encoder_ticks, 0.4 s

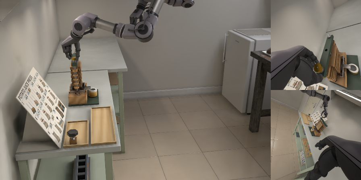R joints -16 50 129 72 -71 -40, 347 -301 328, 0 0 -100, 38 93 0, 96, tips 15 -10 124, 26 103 125, 5 104 125, -11 40 66, -27 37 59. L joints 13 28 92 42 -72 -23, 538 397 289, -1 0 -100, -92 40 1, 34, tips 16 -22 124, 23 -72 125, 5 -70 125, -12 -42 59, -27 -39 54. Torso joints 710. Base. Camera -216 1913 757, 24 -90 -37, -97 -25 -2
1870,2619,3517,2866,1240,1592,96,15,-10,124,26,103,125,5,104,125,-11,40,66,-27,37,59,2201,2365,3099,2529,1232,1791,34,16,-22,124,23,-72,125,5,-70,125,-12,-42,59,-27,-39,54,710,0,0,2048

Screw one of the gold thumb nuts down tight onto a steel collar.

1871,2618,3517,2865,1239,1591,96,15,-10,124,26,103,125,5,104,125,-11,40,66,-27,38,59,2185,2198,3118,2006,1213,2372,34,16,-22,125,23,-71,126,5,-71,125,-12,-41,65,-27,-37,60,710,0,0,2048
